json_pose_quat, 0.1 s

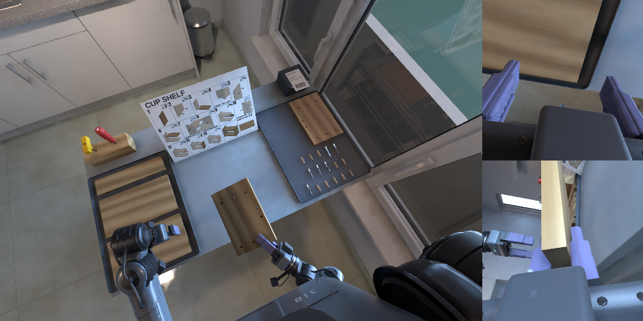R 164 -78 83, 89 45 0, 16 -33 -93, 20. L 301 231 150, 0 0 -100, 0 -100 0, 94. Base. Camera 209 -21 900, 30 -13 -94, -40 -92 0
{"right": {"position": [0.164, -0.078, 0.083], "rotation": [0.521, -0.662, 0.252, -0.477], "gripper": 0.020}, "left": {"position": [0.301, 0.231, 0.150], "rotation": [0.000, -1.000, 0.000, 0.000], "gripper": 0.094}, "base": [0.000, 0.000, 0.000]}

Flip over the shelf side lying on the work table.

{"right": {"position": [0.165, -0.076, 0.067], "rotation": [0.559, -0.637, 0.298, -0.440], "gripper": 0.000}}
